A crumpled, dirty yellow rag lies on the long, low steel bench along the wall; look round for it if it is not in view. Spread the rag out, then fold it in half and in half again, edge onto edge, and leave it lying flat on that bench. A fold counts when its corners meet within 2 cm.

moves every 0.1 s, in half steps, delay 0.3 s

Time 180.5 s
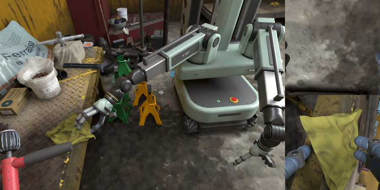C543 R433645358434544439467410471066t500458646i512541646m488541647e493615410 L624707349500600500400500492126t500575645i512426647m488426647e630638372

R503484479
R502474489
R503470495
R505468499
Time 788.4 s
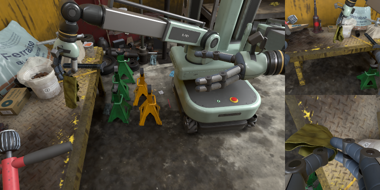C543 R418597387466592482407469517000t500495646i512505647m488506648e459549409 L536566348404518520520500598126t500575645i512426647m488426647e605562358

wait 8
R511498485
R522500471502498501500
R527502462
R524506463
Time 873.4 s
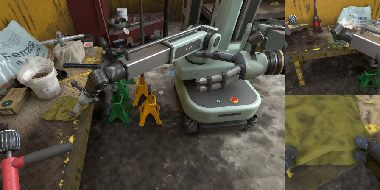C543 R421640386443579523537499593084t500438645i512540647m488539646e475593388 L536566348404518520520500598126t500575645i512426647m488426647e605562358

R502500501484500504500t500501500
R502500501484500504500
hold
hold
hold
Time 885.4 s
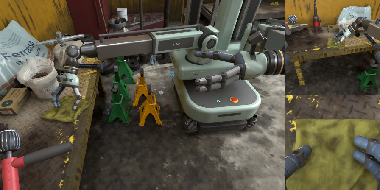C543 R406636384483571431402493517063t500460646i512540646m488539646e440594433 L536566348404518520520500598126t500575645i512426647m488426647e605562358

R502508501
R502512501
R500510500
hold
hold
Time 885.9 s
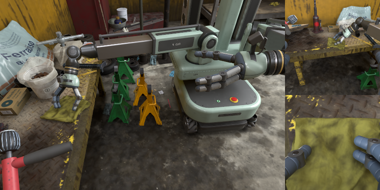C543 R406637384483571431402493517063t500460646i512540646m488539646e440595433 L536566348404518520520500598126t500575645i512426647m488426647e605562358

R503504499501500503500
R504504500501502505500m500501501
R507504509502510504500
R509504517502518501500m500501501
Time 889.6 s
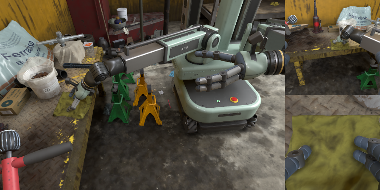C543 R409639392430571506499491600063t500459645i512540646m488539646e472596402 L536566348404518520520500598126t500575645i512426647m488426647e605562358

R505504503503540499500t500500501
R504504505502540501500
R504504505503540499500
R504504505503540499500
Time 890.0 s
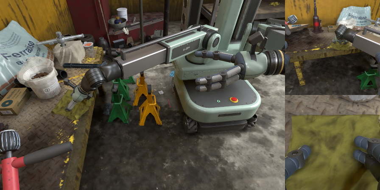C543 R409639392434571523523490597064t500459645i512540646m488539647e470596393 L536566348404518520520500598126t500575645i512426647m488426647e605562358

R506504506503540499500t500501500m500500499
R504504505503534499500t500502500
hold
Rm500501500
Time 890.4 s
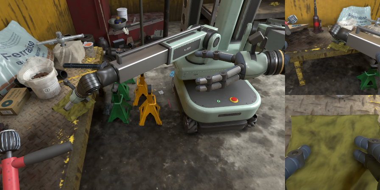C543 R410638393440571537544490589064t500458646i512540646m488539647e466596386 L536566348404518520520500598126t500575645i512426647m488426647e605562358

R500504504t500502500
Rt500503500
hold
R501504505
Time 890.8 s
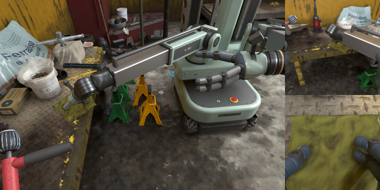C543 R411639393446571545556491582064t500458646i512540646m488539646e464596382 L536566348404518520520500598126t500575645i512426647m488426647e605562358

R507504504503496499500
R512504503503488499500t500503500
R518504501502482497500
R522504499502480497500
R522504499502480497500
R520504498501482498500
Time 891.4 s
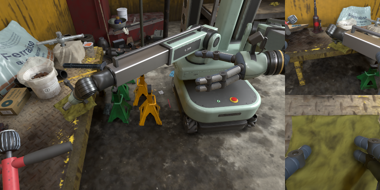C543 R411639394445571544554491583063t500459646i512540646m488539646e465596383 L536566348404518520520500598126t500575645i512426647m488426647e605562358

R515502497501486498500
hold
R505502499t500499500
Rt500498500
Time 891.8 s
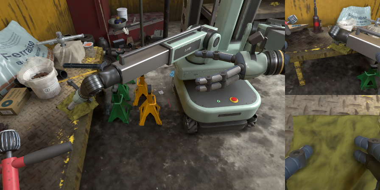C543 R414639393440571538545490589061t500461645i512540646m488539646e470596386 L536566348404518520520500598126t500575645i512426647m488426647e605562358

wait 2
R503496499t500497500
R503486499
R504472500t500497500
R507458500
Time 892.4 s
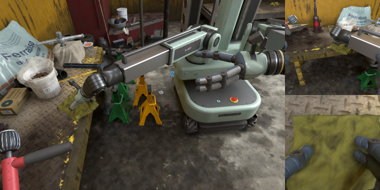C543 R415639393439571536542490590061t500461645i512540646m488539646e472596387 L536566348404518520520500598126t500575645i512426647m488426647e605562358

R517446498t500500501
R524444495t500501500
R521456496
hold
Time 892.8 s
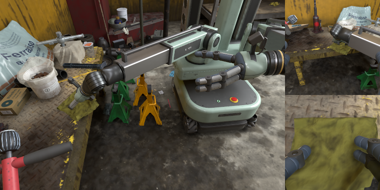C543 R416635393440571536542490590064t500459645i512540646m488539646e472593387 L536566348404518520520500598126t500575645i512426647m488426647e605562358

hold
hold
hold
R508494502512488500500t500505500i500495500m500495500
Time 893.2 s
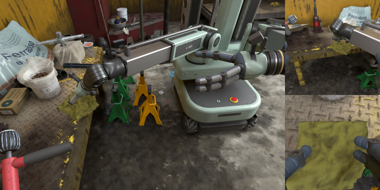C543 R419628392440571536541489590063t500460645i512540646m488539646e475588387 L536566348404518520520500598126t500575645i512426647m488426647e605562358

R516492505521476500500
R524492507532462500500t500505500i500495500m500495500
R530492508539452500500t500505500i500495500m500495500
R534492509547446499500t500504500i500495500m500495500
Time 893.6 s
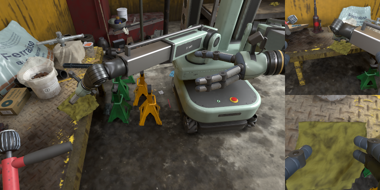C543 R420628393439570536538486591059t500462645i512538646m488538646e475587387 L536566348404518520520500598126t500575645i512426647m488426647e605562358

R536492510550440501500t500504500i500497500m500497500
R537494512555438502500t500511498i500492499m500492499
R539496513556436503500t500504500i500497500m500497500
R541500513556436500500t500498500i500500501m500500501
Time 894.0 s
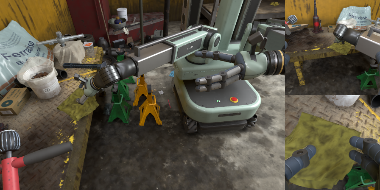C543 R424627394429562533513465593048t500467645i512532646m488532646e484590390 L536566348404518520520500598126t500575645i512426647m488426647e605562358

R540502512556436500500t500495501i500502501m500503501
R537506512551440500500i500502500m500502500
R534506513548444500500
R528506512541450501500
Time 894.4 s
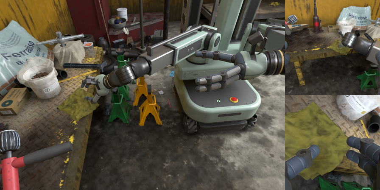C543 R430626396418553523481438576041t500471645i512529647m488529647e497595398 L536566348404518520520500598126t500575645i512426647m488426647e605562358

R524508510537456501500
R519516504535462507500
R514524499536466514500
R512530495536468518500
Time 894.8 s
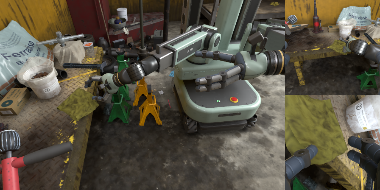C543 R435628397413548509461420547045t500469645i512531647m488530646e506599408 L536566348404518520520500598126t500575645i512426647m488426647e605562358

R510534494536468518500
R510534494536468518500
R509532496535470520500
R506522497524478514500
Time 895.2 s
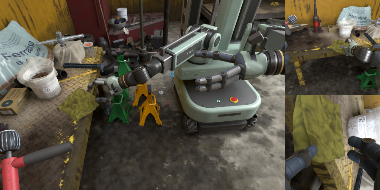C543 R437632397408540501461410521045t500469645i512531647m488530646e511605413 L536566348404518520520500598126t500575645i512426647m488426647e605562358

hold
R503502499
hold
hold
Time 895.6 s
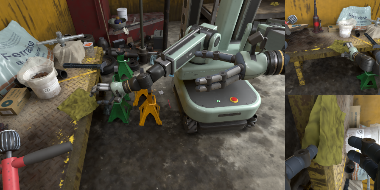C543 R439637396405532492468405499045t500469645i512531647m488530646e515613417 L536566348404518520520500598126t500575645i512426647m488426647e605562358

hold
R490508501
R480516502
R475522504
R474522505
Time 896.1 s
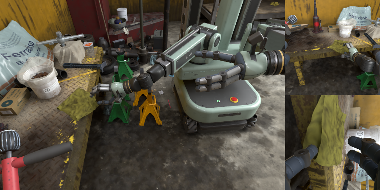C543 R439637396405531492469405498045t500469645i512531647m488530646e515614418 L536566348404518520520500598126t500575645i512426647m488426647e605562358

R476520509
R480516511
R485510514
R492504514
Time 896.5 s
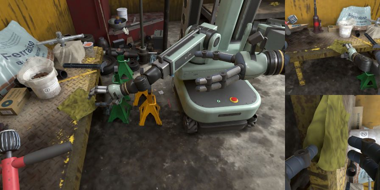C543 R435641397405531492469405498045t500469645i512531647m488530646e512617418 L536566348404518520520500598126t500575645i512426647m488426647e605562358

R496502511
hold
R501498503
hold
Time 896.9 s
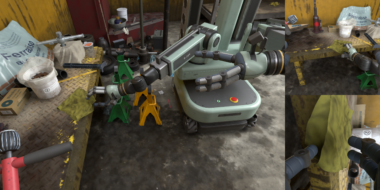C543 R432643399405531492469405498045t500469645i512531647m488530646e509619419 L536566348404518520520500598126t500575645i512426647m488426647e605562358

hold
R501490505
R501482510
R499474513
R499470513
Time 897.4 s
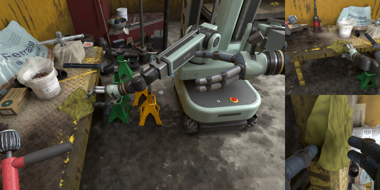C543 R432643399405531492469405498045t500469645i512531647m488530646e509619420 L536566348404518520520500598126t500575645i512426647m488426647e605562358

R497468512500502496500
R495466509502502489500
R491468507502500485500
R491470504502500485500
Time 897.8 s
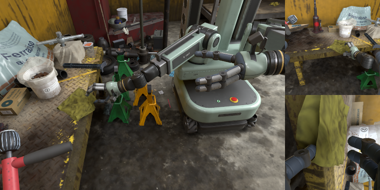C543 R432639401405532492468405498045t500469645i512531647m488530646e509616422 L536566348404518520520500598126t500575645i512426647m488426647e605562358

R490478501502500489500
R491484499501500494500
R494490499
hold
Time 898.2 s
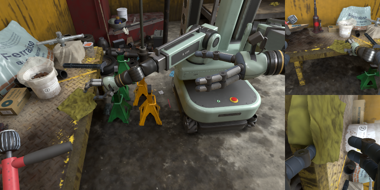C543 R430635403408539493461408497045t500469645i512531647m488530646e507610422 L536566348404518520520500598126t500575645i512426647m488426647e605562358

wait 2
R495498501
R489502503
R484502504
R482500503
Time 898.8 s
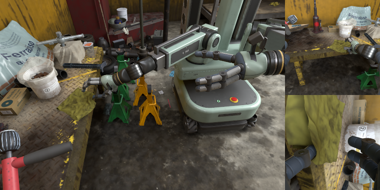C543 R429634403409541493459409497045t500469645i512531647m488530646e505607422 L536566348404518520520500598126t500575645i512426647m488426647e605562358

R486498504
hold
hold
hold
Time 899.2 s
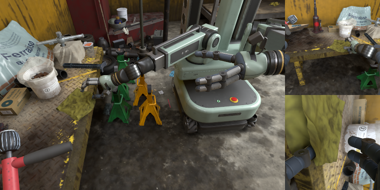C543 R427634403409541493459409497045t500469645i512531647m488530646e503607422 L536566348404518520520500598126t500575645i512426647m488426647e605562358

R501500498t500505500i500495500m500495500
hold
R503502499t500505500i500495500
R503504499t500505500i500495500m500495500
R504506500t500505500i500495500m500495500
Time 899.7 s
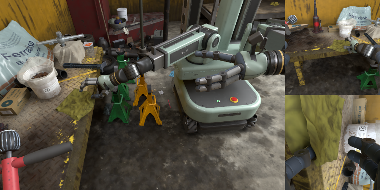C543 R426634403409541493459409497043t500469645i512530647m488530646e502608422 L536566348404518520520500598126t500575645i512426647m488426647e605562358

R504506500t500505500i500495500
R504504500t500505500i500495500m500495500
R504504500t500505500i500495500m500496500
R504504500t500505500i500495500m500496500
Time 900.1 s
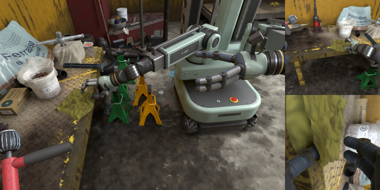C543 R426635403409541493459409497030t500476645i512524646m488524646e502608422 L536566348404518520520500598126t500575645i512426647m488426647e605562358

R504504500t500505500i500495500m500495500
R504504500t500505500i500495500
R504506500t500505500i500495500m500495500
R504506500t500505500i500495500m500495500
